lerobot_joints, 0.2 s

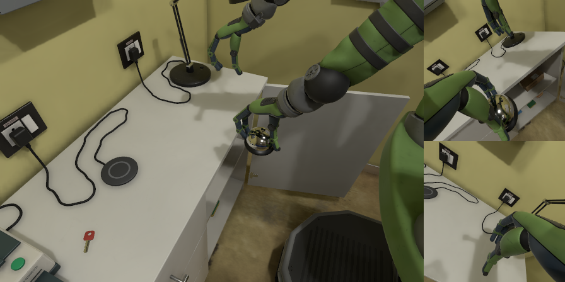R joints -45 34 -40 108 -23 12 32, 660 -131 967, 0 0 -100, 100 0 0, 50, tips 15 8 146, 23 73 144, 6 74 144. L joints -77 47 -60 135 -42 -14 64, 497 41 886, 1 -1 -100, -98 17 -1, 75, tips 15 7 145, 23 -83 144, 6 -83 144. Torso joints 433. Camera 412 539 1379, 29 -63 -72, -91 -41 0
{"right_j1.pos": -45.5, "right_j2.pos": 34.1, "right_j3.pos": -39.9, "right_j4.pos": 108.2, "right_j5.pos": -23.3, "right_j6.pos": 12.5, "right_j7.pos": 31.6, "right_grip.pos": 43, "right_thumb_x.pos": 14.8, "right_thumb_y.pos": 8.0, "right_thumb_z.pos": 146.0, "right_index_x.pos": 22.8, "right_index_y.pos": 73.5, "right_index_z.pos": 143.7, "right_middle_x.pos": 6.3, "right_middle_y.pos": 73.5, "right_middle_z.pos": 143.9, "left_j1.pos": -77.4, "left_j2.pos": 47.4, "left_j3.pos": -59.8, "left_j4.pos": 134.8, "left_j5.pos": -41.7, "left_j6.pos": -14.3, "left_j7.pos": 64.1, "left_grip.pos": 63, "left_thumb_x.pos": 14.9, "left_thumb_y.pos": 6.7, "left_thumb_z.pos": 145.0, "left_index_x.pos": 23.2, "left_index_y.pos": -82.6, "left_index_z.pos": 144.0, "left_middle_x.pos": 5.6, "left_middle_y.pos": -83.1, "left_middle_z.pos": 143.8, "t1.pos": 433.2}

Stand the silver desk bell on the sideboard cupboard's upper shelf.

{"right_j1.pos": -45.7, "right_j2.pos": 33.3, "right_j3.pos": -39.8, "right_j4.pos": 107.8, "right_j5.pos": -23.4, "right_j6.pos": 13.8, "right_j7.pos": 31.4, "right_grip.pos": 42, "right_thumb_x.pos": 15.0, "right_thumb_y.pos": 8.4, "right_thumb_z.pos": 146.0, "right_index_x.pos": 22.7, "right_index_y.pos": 73.7, "right_index_z.pos": 143.8, "right_middle_x.pos": 6.2, "right_middle_y.pos": 73.9, "right_middle_z.pos": 143.5, "left_j1.pos": -77.3, "left_j2.pos": 47.7, "left_j3.pos": -59.6, "left_j4.pos": 134.9, "left_j5.pos": -41.2, "left_j6.pos": -14.5, "left_j7.pos": 63.8, "left_grip.pos": 50, "left_thumb_x.pos": 16.7, "left_thumb_y.pos": -18.3, "left_thumb_z.pos": 149.0, "left_index_x.pos": 21.6, "left_index_y.pos": -65.3, "left_index_z.pos": 140.8, "left_middle_x.pos": 5.8, "left_middle_y.pos": -71.8, "left_middle_z.pos": 141.5, "t1.pos": 424.9}
